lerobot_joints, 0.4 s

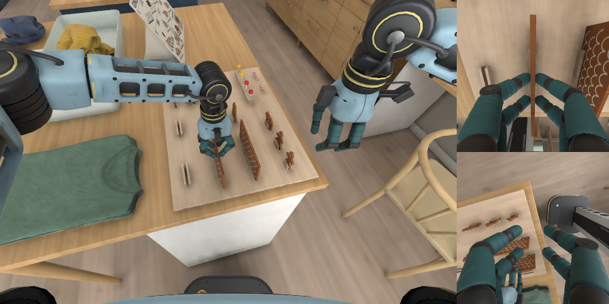R joints 94 58 -79 120 -81 101 63, 400 -203 240, 0 0 -100, -100 0 0, 28, tips 19 -22 132, 19 22 131, -19 22 131, -19 -22 131. L joints 98 17 -112 87 -81 71 -9, 479 34 88, 0 0 -100, 24 -97 0, 3, tips 19 9 132, 19 -10 132, -19 -10 131, -19 11 131. Torso joints 731. Base. Head 0 55. Camera 126 -1 579, 57 0 -82, 0 -100 0
{"right_j1.pos": 94.5, "right_j2.pos": 58.4, "right_j3.pos": -79.2, "right_j4.pos": 120.3, "right_j5.pos": -80.6, "right_j6.pos": 101.2, "right_j7.pos": 63.1, "right_grip.pos": 25, "right_thumb_x.pos": 18.7, "right_thumb_y.pos": -22.0, "right_thumb_z.pos": 131.6, "right_index_x.pos": 18.6, "right_index_y.pos": 22.4, "right_index_z.pos": 131.3, "right_middle_x.pos": -18.6, "right_middle_y.pos": 22.1, "right_middle_z.pos": 131.4, "right_ring_x.pos": -18.6, "right_ring_y.pos": -22.0, "right_ring_z.pos": 131.4, "left_j1.pos": 98.0, "left_j2.pos": 16.7, "left_j3.pos": -112.2, "left_j4.pos": 86.9, "left_j5.pos": -80.6, "left_j6.pos": 70.7, "left_j7.pos": -9.2, "left_grip.pos": 3, "left_thumb_x.pos": 18.6, "left_thumb_y.pos": 9.5, "left_thumb_z.pos": 131.5, "left_index_x.pos": 18.6, "left_index_y.pos": -10.0, "left_index_z.pos": 131.8, "left_middle_x.pos": -18.6, "left_middle_y.pos": -10.2, "left_middle_z.pos": 131.1, "left_ring_x.pos": -18.6, "left_ring_y.pos": 10.9, "left_ring_z.pos": 130.8, "t1.pos": 730.5, "forward.pos": 0.0, "left.pos": 0.0, "turn_left.pos": 0.0, "pan.pos": 0.0, "tilt.pos": 55.1}

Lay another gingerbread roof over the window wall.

{"right_j1.pos": 93.8, "right_j2.pos": 55.3, "right_j3.pos": -80.4, "right_j4.pos": 118.1, "right_j5.pos": -82.0, "right_j6.pos": 100.0, "right_j7.pos": 71.3, "right_grip.pos": 25, "right_thumb_x.pos": 18.7, "right_thumb_y.pos": -21.3, "right_thumb_z.pos": 131.5, "right_index_x.pos": 18.6, "right_index_y.pos": 22.1, "right_index_z.pos": 131.3, "right_middle_x.pos": -18.6, "right_middle_y.pos": 22.2, "right_middle_z.pos": 131.4, "right_ring_x.pos": -18.6, "right_ring_y.pos": -21.6, "right_ring_z.pos": 131.3, "left_j1.pos": 101.4, "left_j2.pos": 17.9, "left_j3.pos": -109.9, "left_j4.pos": 88.5, "left_j5.pos": -78.2, "left_j6.pos": 74.2, "left_j7.pos": -9.3, "left_grip.pos": 0, "left_thumb_x.pos": 19.0, "left_thumb_y.pos": -7.7, "left_thumb_z.pos": 122.3, "left_index_x.pos": 18.6, "left_index_y.pos": 15.8, "left_index_z.pos": 117.7, "left_middle_x.pos": -18.6, "left_middle_y.pos": 13.4, "left_middle_z.pos": 118.5, "left_ring_x.pos": -18.6, "left_ring_y.pos": -11.5, "left_ring_z.pos": 118.2, "t1.pos": 730.5, "forward.pos": -0.1, "left.pos": -0.1, "turn_left.pos": 0.0, "pan.pos": -0.1, "tilt.pos": 55.0}
